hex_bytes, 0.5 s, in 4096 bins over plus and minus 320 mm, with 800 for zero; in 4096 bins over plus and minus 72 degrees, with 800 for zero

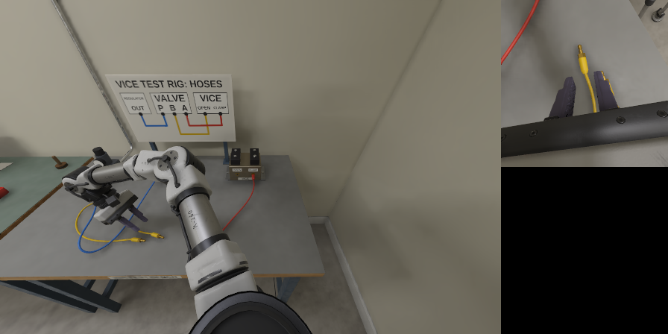R -403 549 331, 48 87 -14, -29 1 -96, 28. Base. Head 0 40. Camera 623, 0 64 76, 100 0 0

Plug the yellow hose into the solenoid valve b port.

8437F49387F07F77F7BDC800800800800800
